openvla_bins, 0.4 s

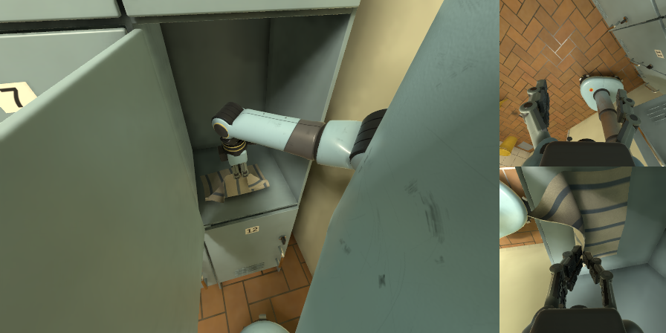R -31 24 664, 7 57 82, -24 -79 57, 2. L -493 313 200, 0 71 70, 50 -61 62, 104. Camera 1302, 0 -71 -70

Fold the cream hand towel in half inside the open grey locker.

116 111 176 117 133 130 1 128 128 128 128 128 128 255
